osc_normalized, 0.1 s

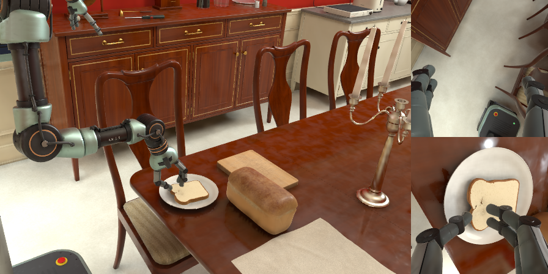R 430 -330 819, 34 -6 -94, 92 -16 35, 21, tips 0 -20 145, 12 18 146, -12 18 147. L 479 480 1136, 38 20 -90, 40 -92 -4, 126, tips 0 75 145, 12 -74 147, -12 -74 147. Camera -162 -1260 1584, 53 70 -47, 81 -58 5

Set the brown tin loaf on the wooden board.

[0.002, 0.000, 0.056, 0.000, 0.000, 0.000, 0.65, 0.000, 0.000, 0.000, 0.000, 0.000, 0.000, 0.000, 0.000, 0.000, 0.000, 0.000, 0.000, 0.000, 0.000, 0.000, -1.00, 0.000, 0.000, 0.000, 0.000, 0.000, 0.000, 0.000, 0.000, 0.000]
